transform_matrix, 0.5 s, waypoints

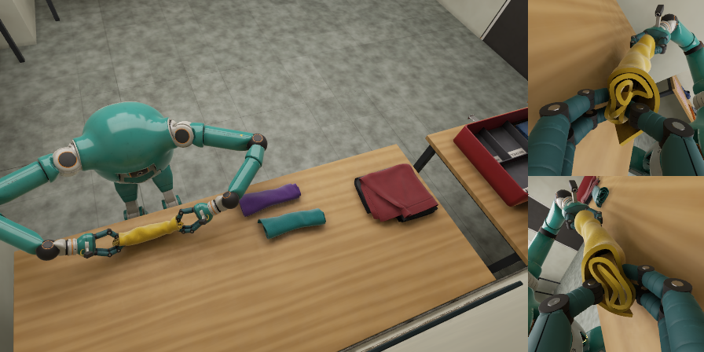R 459 -118 864, 3 93 -36, 62 -31 -73, 6, tips 0 -11 143, 12 12 145, -12 12 146. L 467 107 865, -3 -93 -37, -63 -27 72, 5, tips 0 11 143, 12 -12 145, -12 -9 145. Base. Camera 1097 113 2130, -48 27 -83, 37 92 8
right matrix: 0.787 0.616 0.032 0.459 0.201 -0.305 0.931 -0.118 0.583 -0.726 -0.364 0.864; gripper: 0.006; thumb: 0.000 -0.011 0.143; index: 0.012 0.012 0.145; middle: -0.012 0.012 0.146
left matrix: 0.773 -0.634 -0.027 0.467 -0.256 -0.272 -0.928 0.107 0.581 0.724 -0.372 0.865; gripper: 0.005; thumb: 0.000 0.011 0.143; index: 0.012 -0.012 0.145; middle: -0.012 -0.009 0.145
base: 0.000 0.000 0.000

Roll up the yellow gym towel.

right matrix: 0.943 0.330 0.032 0.460 0.095 -0.362 0.927 -0.119 0.318 -0.872 -0.373 0.864; gripper: 0.000; thumb: 0.000 0.012 0.130; index: 0.012 -0.008 0.136; middle: -0.012 -0.008 0.136
left matrix: 0.932 -0.361 -0.024 0.468 -0.156 -0.342 -0.927 0.108 0.327 0.867 -0.375 0.864; gripper: 0.000; thumb: 0.000 -0.012 0.130; index: 0.012 0.006 0.137; middle: -0.012 0.008 0.136
